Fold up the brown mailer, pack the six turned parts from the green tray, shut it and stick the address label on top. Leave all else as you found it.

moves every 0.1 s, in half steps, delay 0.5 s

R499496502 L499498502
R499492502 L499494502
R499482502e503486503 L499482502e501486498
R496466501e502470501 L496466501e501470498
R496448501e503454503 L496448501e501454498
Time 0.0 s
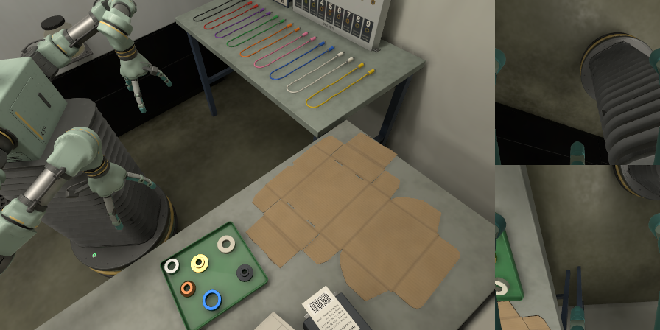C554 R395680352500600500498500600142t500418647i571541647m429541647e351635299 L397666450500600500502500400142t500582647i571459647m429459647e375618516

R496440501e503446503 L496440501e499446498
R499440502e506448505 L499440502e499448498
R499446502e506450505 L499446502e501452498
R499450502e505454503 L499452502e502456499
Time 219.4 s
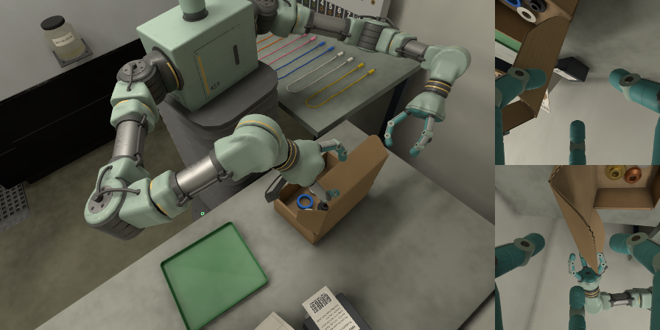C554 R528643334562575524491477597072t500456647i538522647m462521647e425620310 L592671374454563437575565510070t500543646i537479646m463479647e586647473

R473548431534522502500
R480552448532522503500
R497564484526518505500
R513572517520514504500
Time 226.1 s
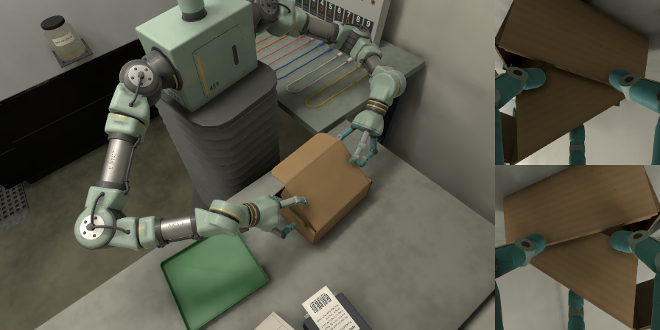C554 R513693344567563539498449586073t500456647i541522647m460519647e403651318 L562694385453562437582557495072t500543646i538478646m461477647e579662492

R501508510504486484500i499497500m506504500 L494428543m497497500
R498514509506494486500i504498500m504506500 L485428540m496497500
R498512507507498489500i505499501m504507500 L483438532i500501500m496497500
Ri504500501m503507500 L487462521
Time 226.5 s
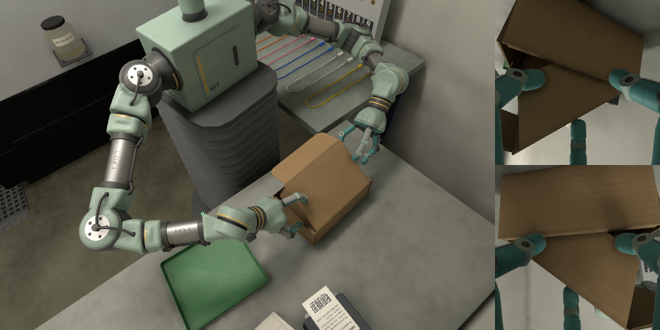C554 R514693344562564546478458588071t500456647i538526646m462514646e407649316 L564692387453562437582557495068t500543646i537477646m466481646e579661493

R497508505m503507500
Rt500498501m502506500 L497496503
hold
Ri502499500
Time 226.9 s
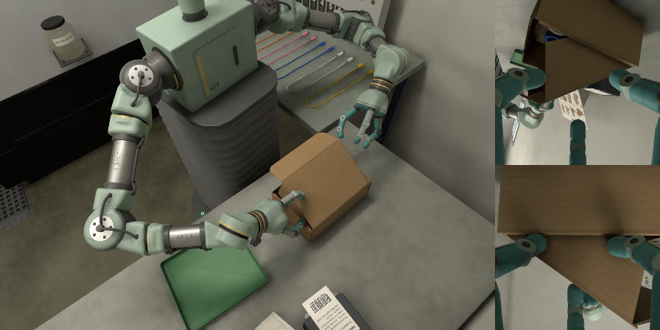C554 R515694345564557552466460585067t500458646i536522646m465518646e407653318 L563679395454562437582557495070t500543646i538478647m463479646e581653501

Rt500497501m502503500 L498496501t500497500i497502499m503501500
Rt500496501m501503500 L482486503506498500500t500495500i495503499m504502500
L461472503513496502500i496503500
Ri503499500m501502500 L431454506525494505500t500495500i496502500m504502500
Rt500496500i503499500m501501500 L407444505533494507500t500495500i496502500m504502500
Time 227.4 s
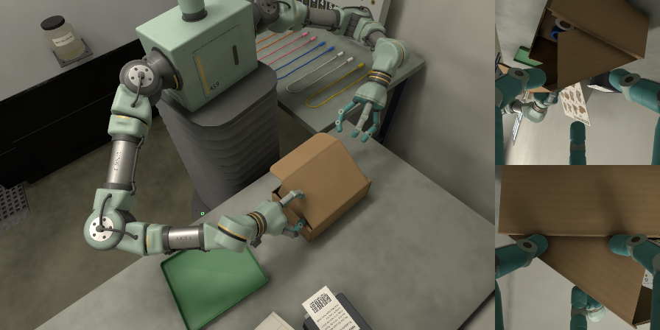C554 R515694345564556552466460585069t500458646i537522647m464523647e406654318 L563677396453562437582557495071t500543646i538478647m462478646e581652502

Rt500495500m500501500 L392454495537494506500t500495500i496502500m504502500
L386476482533494505500t500495500i496502500m504502500
Rm500501500 L385502466528496502500t500495500i496502500m503502500
Ri504500501m501500500 L389518458521496500500t500495500i496502500m503502500
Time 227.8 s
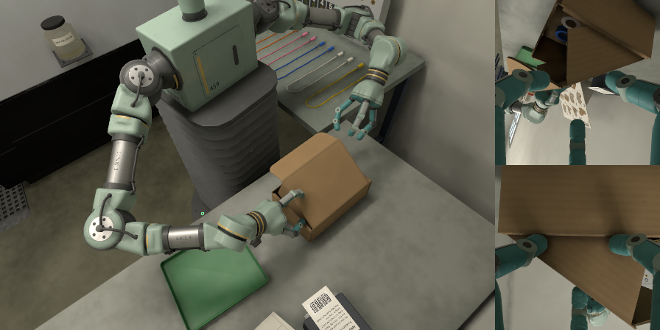C554 R515694345565556552466460585069t500458647i537522647m464524647e406654318 L558674396454565440582558499062t500539647i534481646m466480646e582651501

Rm500499500 L410530458516498499500t500495500i496502500m503502500
Rt500495501 L440536466510498499500t500495500i496502500m503502500
Ri505500500 L472542477503498497500t500495500i496502500m503502500
L494546487494496493500t500495500i496502500m503502500
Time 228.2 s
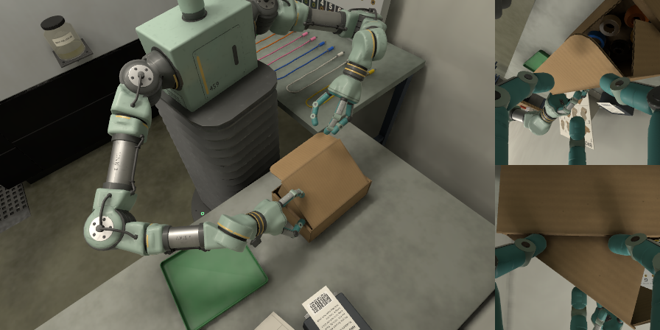C554 R514694345564556553466460585070t500457646i537521646m463524647e407654318 L537668394454576454579559517051t500532646i529483646m470483646e586649483

Rm501499499 L506546492484492488500t500496500i496502500m503502500
Rm500499500 L510546491476490482500t500497501i497502501m503502501
Rt500495502i505500501 L512540484471488480500t500498501i496502500m503502500
L515536479469488480500t500499501i496503500m504502500
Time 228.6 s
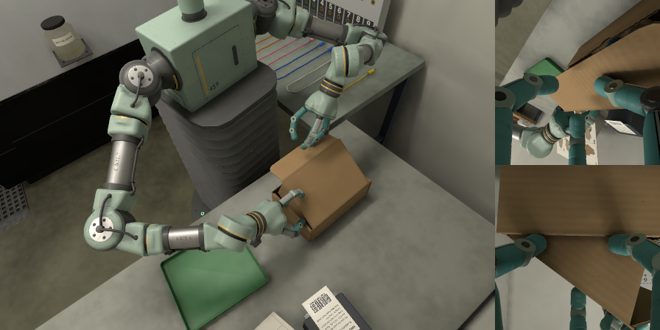C554 R514694345564556553465460585070t500457646i536521647m462523647e407654318 L525674388455580460579557522041t500526646i525485646m473484646e584652469

Ri506500501 L516528478473490481500t500499502i495503500m504502500e487528525
L513520481479492485500t500499502i496503500m504502500e489520518
L511512486487494491500t500499502i496503500m503503500
Rt500496500i506501500 Lt500499502i495503500m503503500
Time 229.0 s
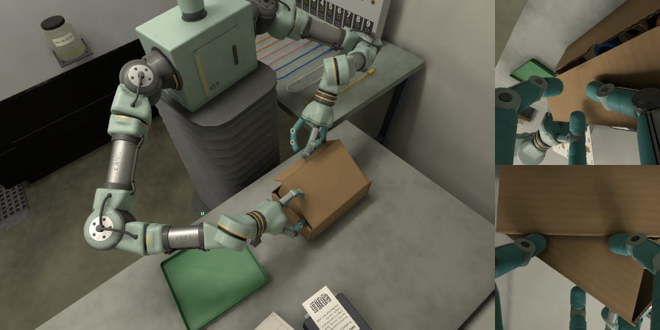C554 R514694345564556552466460585070t500456646i537521646m463522646e407654318 L526682385463578450583552520030t500517645i521487647m476487647e582657471

Lt500498502m503504501
Lt500498502i495503500
Lt500497501i495503500m503504500
Lt500496501i495503500m504505500
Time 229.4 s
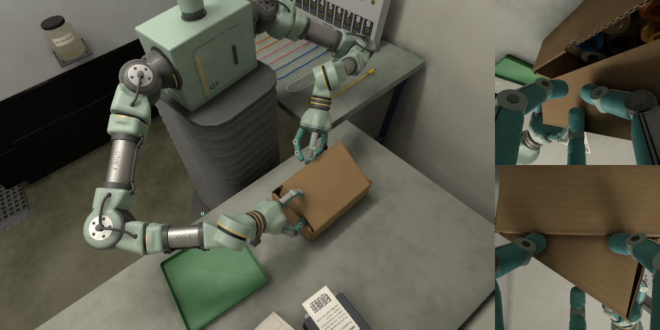C554 R514693345564556552466460585071t500456647i537521647m462522647e407653318 L528687382475573436587546518019t500512645i516491647m482488646e580662475

R497504505501500504500i506500501 Li495503500
R495500504500500506500 Li494503499m503504500
R493498504493504512500t500495500 L498500501502502499500m504504500
R491496505487508521500 L497504503m504504500
